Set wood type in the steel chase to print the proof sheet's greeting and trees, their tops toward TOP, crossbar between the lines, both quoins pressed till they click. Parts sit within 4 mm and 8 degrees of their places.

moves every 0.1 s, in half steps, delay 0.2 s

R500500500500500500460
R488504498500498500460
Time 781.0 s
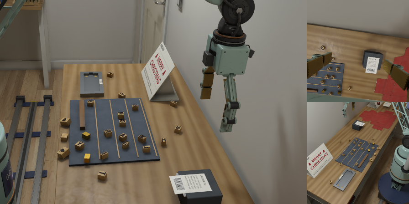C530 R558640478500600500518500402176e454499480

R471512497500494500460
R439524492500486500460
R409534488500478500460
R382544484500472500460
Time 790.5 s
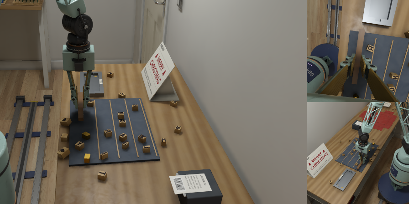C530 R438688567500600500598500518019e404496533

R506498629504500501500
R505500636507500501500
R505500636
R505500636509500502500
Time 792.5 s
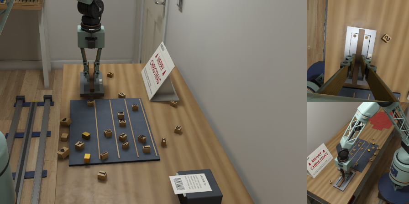C530 R441691630499600503599500517019e405511567

R502502494
R503504497498500499500
R501506498496500499500
R500510500494500498500
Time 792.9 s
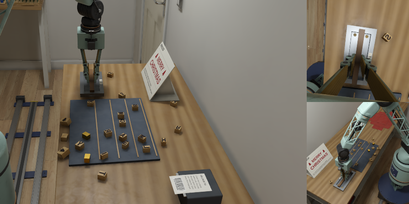C530 R441692629499600504599500517019e406511566

R499512502496500499500
R499512502
R500510503
R502506501
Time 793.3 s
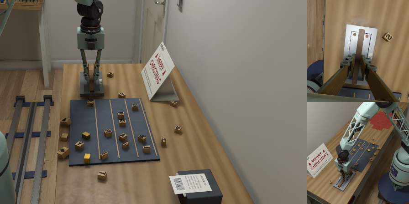C530 R441693629500600501599500517019e406513569

R500502500
hold
hold
R500500500502500501514
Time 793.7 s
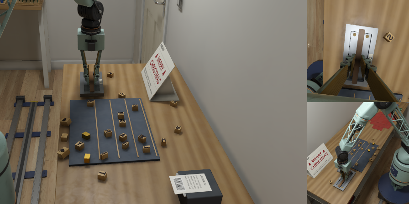C530 R441694629500600499599500517019e406514570

R500498500502500501508
hold
R500494500
R500490500
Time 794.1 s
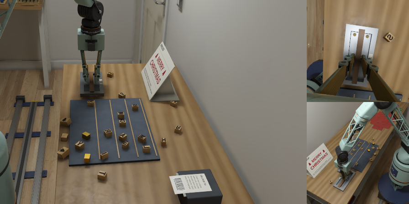C530 R441694629500600500599500517032e406514570

R500482500
R497474497501502498500
R494468492501506498518
R485470480503512497500
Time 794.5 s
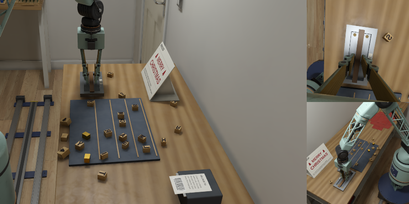C530 R441692629500600500599500517027e406512568

R477480471504520495500
R468490464508526494500
R466494459508528494500
R464496455506528492500
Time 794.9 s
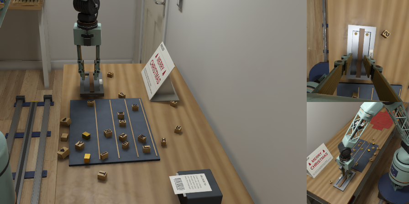C530 R438686625502600502600498508045e401507562

R463496457506530492500
R463498457505530491500
R466496457503530493500
R465496461503528493500
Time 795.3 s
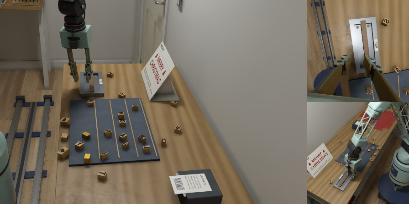C530 R431686617509599508599492487045e394501555

R468496464503526493500
R468498466501524493500
R471500466501524493500
R471500466501524493500
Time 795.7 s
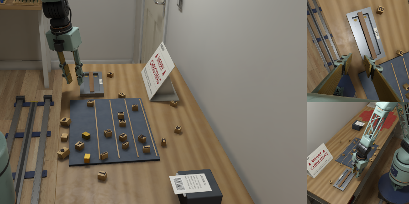C530 R423685608517598509593487467045e386498550

R470500468501526493500
R470498468501526493500
R476498473502522494500
R485500480501516496500
